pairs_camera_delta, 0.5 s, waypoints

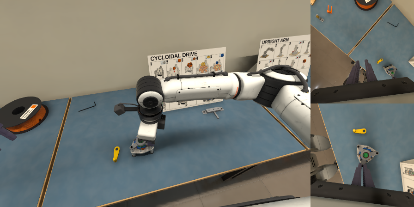R -16 146 502, -1 67 74, 15 -73 66, 7. L -346 83 290, 0 67 74, 45 -66 60, 21. Base. Head -9 48. Camera 576, 0 -67 -74

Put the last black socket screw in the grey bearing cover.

R: position x=+0 y=+5 z=+6 rotation rx=-0.3 ry=+0.2 rz=-0.3 grip=-2 | L: position x=-1 y=+0 z=+0 | base forward=+0 left=+0 turn_left=+0.0 | head pan=-0.1 tilt=+0.0
